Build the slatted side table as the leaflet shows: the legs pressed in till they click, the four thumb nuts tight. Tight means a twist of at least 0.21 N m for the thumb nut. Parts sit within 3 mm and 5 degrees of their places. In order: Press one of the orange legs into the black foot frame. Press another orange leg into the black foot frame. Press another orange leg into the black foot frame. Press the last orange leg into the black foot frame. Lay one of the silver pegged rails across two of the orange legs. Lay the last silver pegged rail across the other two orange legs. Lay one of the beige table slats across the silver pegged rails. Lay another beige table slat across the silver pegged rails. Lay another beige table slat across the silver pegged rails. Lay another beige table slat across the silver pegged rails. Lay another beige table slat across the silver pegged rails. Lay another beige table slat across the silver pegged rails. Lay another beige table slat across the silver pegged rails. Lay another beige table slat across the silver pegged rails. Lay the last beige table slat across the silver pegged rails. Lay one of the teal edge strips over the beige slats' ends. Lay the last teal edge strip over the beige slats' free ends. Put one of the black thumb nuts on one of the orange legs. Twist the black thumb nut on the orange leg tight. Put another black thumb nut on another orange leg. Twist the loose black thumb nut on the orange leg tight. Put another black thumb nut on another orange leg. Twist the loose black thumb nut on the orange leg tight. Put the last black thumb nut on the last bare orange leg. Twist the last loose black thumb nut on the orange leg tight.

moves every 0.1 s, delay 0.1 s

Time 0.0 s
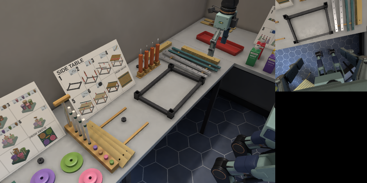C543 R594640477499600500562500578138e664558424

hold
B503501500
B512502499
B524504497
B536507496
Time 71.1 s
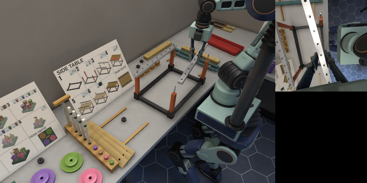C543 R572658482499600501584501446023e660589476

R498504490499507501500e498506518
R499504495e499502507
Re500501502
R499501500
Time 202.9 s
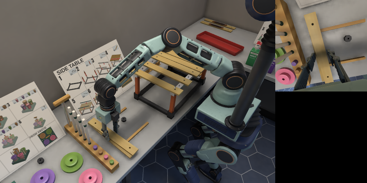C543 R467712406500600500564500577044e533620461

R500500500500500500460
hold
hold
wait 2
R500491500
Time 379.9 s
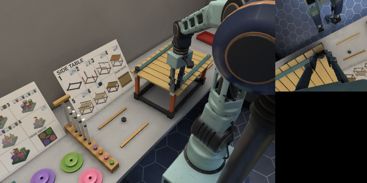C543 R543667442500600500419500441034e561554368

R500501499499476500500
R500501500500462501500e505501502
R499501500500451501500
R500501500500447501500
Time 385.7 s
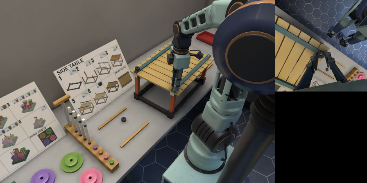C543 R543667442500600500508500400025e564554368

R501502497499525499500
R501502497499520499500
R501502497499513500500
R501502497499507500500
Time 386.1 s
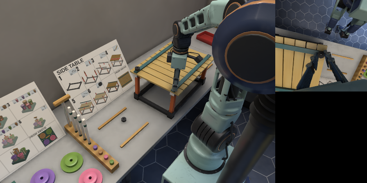C543 R542667443500600500476500403025e563554368

R501502497499505500500
R501502497499505500500
hold
R501502497499504500500
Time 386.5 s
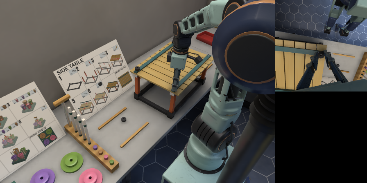C543 R542667443500600500471500404025e562554368

hold
hold
hold
hold
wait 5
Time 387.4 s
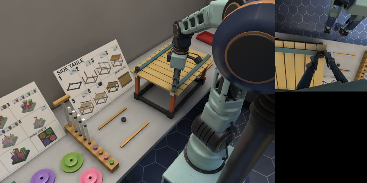C543 R542667443500600500468500405025e562554368

R501502497499504500500
R501502497499506500500
R501502497499507499500
R501502497499506499500
R501502497499504500500
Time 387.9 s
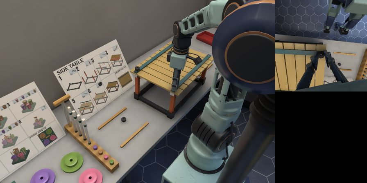C543 R542667443500600500463500407025e562554368

hold
hold
hold
hold
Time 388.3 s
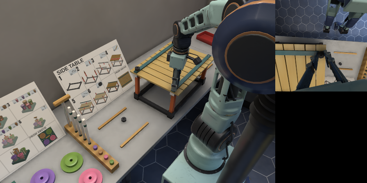C543 R542667443500600500461500408025e562554368

R501502497498504500500
R501502497498507500500
R501502497499508500500
R501502497499507500500
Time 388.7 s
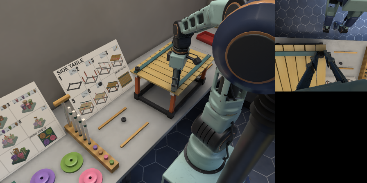C543 R542667443500600500458500409025e562554368

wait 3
R501502497499502500500
hold
hold
R500500500500500500500
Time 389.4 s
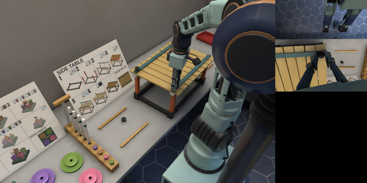C543 R542667443500600500454500411025e562554368

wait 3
R500500500500500500514
R500500500500500500513
hold
hold
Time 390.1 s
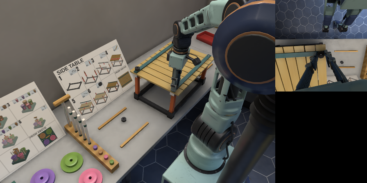C543 R542667442500600500454500411034e562554368

R500497499
R500490498499502500500
R498485497499499499500
R492485497499492500500
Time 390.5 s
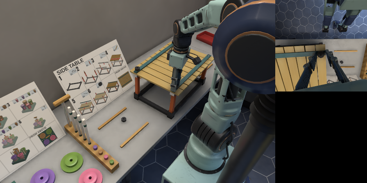C543 R542665442500600500453500412038e560554366

R483490497499483500500
R475497497500474500500
R468505496500468500504
R464513496500465500500
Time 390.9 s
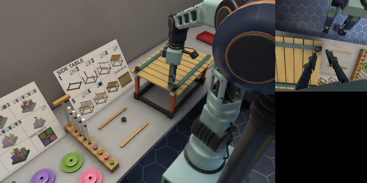C543 R536660441500600499476500403038e556554364

R462519497500463500500e534507539
R463523497500463501500e531511547
R462525497500463501500e520515549
R461528496500462501500e510518550
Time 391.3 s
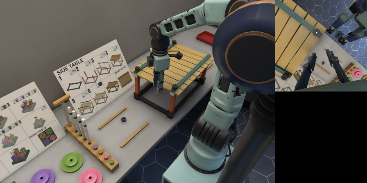C543 R520668439501600500530499405042e568556379

R461530497500462501500e502521550
R462530497500462502500e495523549
R462531497500462502500e489526547
R462532497500463501500e484528543
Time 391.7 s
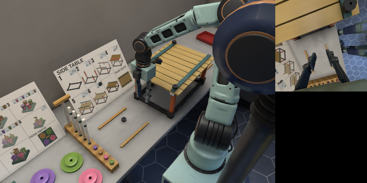C543 R501683437501600500582499442042e568569407

R463534497500465501500e479531540
R465537497500466502500e477532537
R472536498501471502500e478530530
R479534498501479501500e481526524
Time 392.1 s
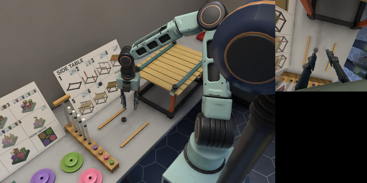C543 R487696436501600499599499485042e560580420

R487528499501488501500
R494520500500494501500
R498513500500497501500
R499508501
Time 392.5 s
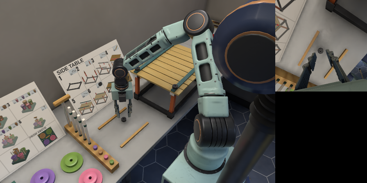C543 R480709435501600500600499508042e552589428

R500504501
R500502500
hold
hold
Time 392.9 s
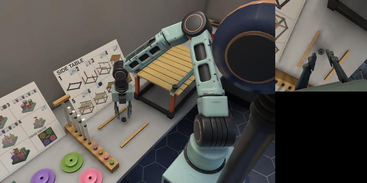C543 R480711435500600500600500509042e552590429

hold
hold
R501505501500501500500
R501510502500502500500
R500511501
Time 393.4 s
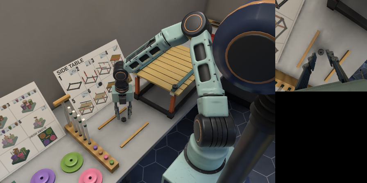C543 R480714435500600500600500508042e551591430

R500509500
R500507500
R500505501
hold
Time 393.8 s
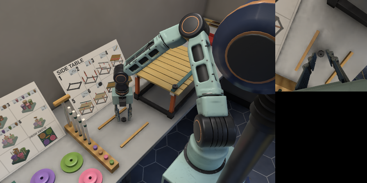C543 R480717436500600500600500508042e550592431

hold
R500500500500500500460
R500500500500500500460
R500500500500500500460
R500500500500500500466
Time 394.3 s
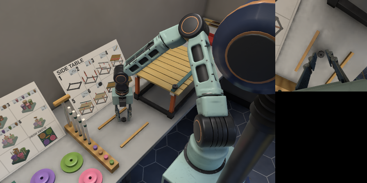C543 R480717436500600500600500507028e550593431

hold
hold
hold
hold
R500491500e505497498
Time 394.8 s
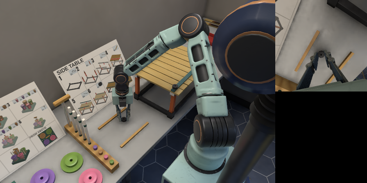C543 R480717436500600500600500507025e550593431

R500480500e508492495
R501468500e511485490
R501459500e513480486
R504453502500498500500e517479484
